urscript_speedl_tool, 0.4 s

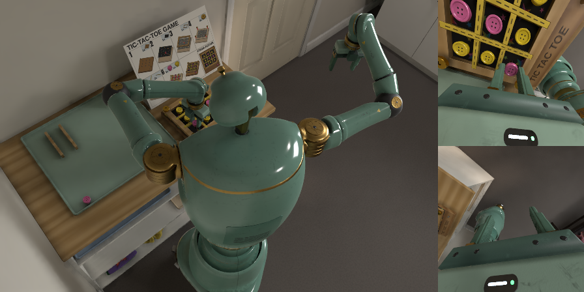R 538 1092 1056, 0 100 1, 100 0 6, 75. L -27 1311 928, 0 100 1, 76 0 -65, 27. Base. Camera 1386, 5 85 53, 100 -5 0

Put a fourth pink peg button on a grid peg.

speedl(in_tool([0.000, 0.000, 0.000, 0.00, 0.00, 0.00]), a=5) # right
rq_move(81) # right
speedl(in_tool([0.001, 0.001, 0.010, 0.00, 0.00, 0.00]), a=5) # left
rq_move(207) # left
set_base([0.000, 0.000, 0.000])
